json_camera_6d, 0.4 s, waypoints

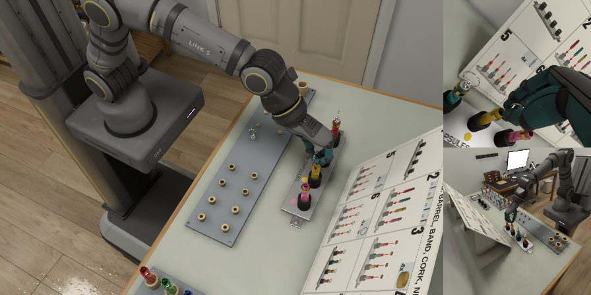R 187 16 792, 13 59 80, 80 41 -43, 0, tips 14 33 104, 20 44 104, 5 46 106. Base. Camera 1636, -12 -58 -80
{"arm": {"position": [0.187, 0.016, 0.792], "rotation": [0.584, -0.695, 0.418, 0.801, 0.414, -0.432], "gripper": 0.000, "thumb": [0.014, 0.033, 0.104], "index": [0.020, 0.044, 0.104], "middle": [0.005, 0.046, 0.106]}, "base": [0.000, 0.000, 0.000]}

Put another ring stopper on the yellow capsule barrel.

{"arm": {"position": [0.192, 0.019, 0.798], "rotation": [0.593, -0.640, 0.488, 0.801, 0.409, -0.437], "gripper": 0.000, "thumb": [0.013, 0.039, 0.102], "index": [0.020, 0.043, 0.104], "middle": [0.005, 0.040, 0.103]}, "base": [0.000, 0.000, 0.000]}
